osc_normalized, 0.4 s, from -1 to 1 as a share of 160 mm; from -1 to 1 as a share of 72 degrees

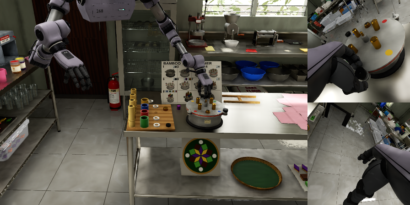R 481 -310 413, 0 0 -100, 82 57 0, 96, tips 15 -12 123, 26 105 124, 5 106 125, -16 106 122, -40 102 103. L 287 505 118, -1 -1 -100, -100 0 1, 40, tips 15 -19 125, 23 -75 125, 5 -74 125, -11 -40 66, -27 -38 59. Base. Camera 1518 -524 806, -79 43 -43, 48 88 0

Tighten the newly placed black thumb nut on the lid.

[0.000, 0.000, 0.000, 0.000, 0.000, 0.000, -1.00, 0.000, 0.000, 0.000, 0.000, 0.000, 0.000, 0.000, 0.000, 0.000, 0.000, 0.000, 0.000, 0.000, 0.000, 0.000, -0.001, -0.001, -0.001, 0.001, 0.004, 0.458, 0.16, 0.000, 0.000, 0.000, 0.000, 0.000, 0.000, 0.000, 0.000, 0.000, 0.000, 0.000, 0.000, 0.000, 0.000, 0.000, 0.000, 0.000, 0.000]
